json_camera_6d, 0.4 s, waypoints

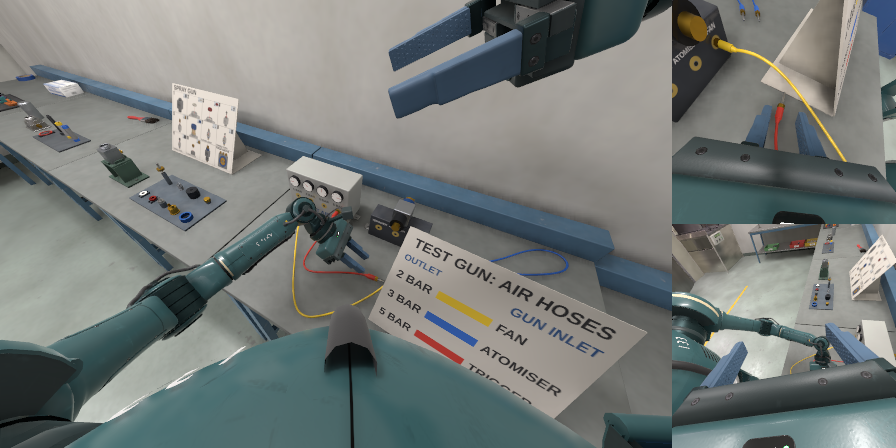R 61 -134 198, -88 20 43, 15 -74 65, 110. L 68 101 594, 73 62 28, -34 69 -64, 35. Base. Head 3 47. Camera 573, 0 -68 -73
{"right": {"position": [0.061, -0.134, 0.198], "rotation": [-0.451, -0.643, -0.619, 0.155, -0.740, 0.655], "gripper": 0.110}, "left": {"position": [0.068, 0.101, 0.594], "rotation": [0.594, -0.376, -0.711, -0.337, 0.687, -0.644], "gripper": 0.035}, "base": [0.000, 0.000, 0.000], "head": [0.046, 0.820]}

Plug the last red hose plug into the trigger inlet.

{"right": {"position": [0.061, -0.134, 0.198], "rotation": [-0.451, -0.641, -0.621, 0.155, -0.741, 0.653], "gripper": 0.110}, "left": {"position": [0.087, 0.128, 0.619], "rotation": [0.567, -0.355, -0.743, -0.397, 0.673, -0.624], "gripper": 0.035}, "base": [0.000, 0.000, 0.000], "head": [0.047, 0.819]}
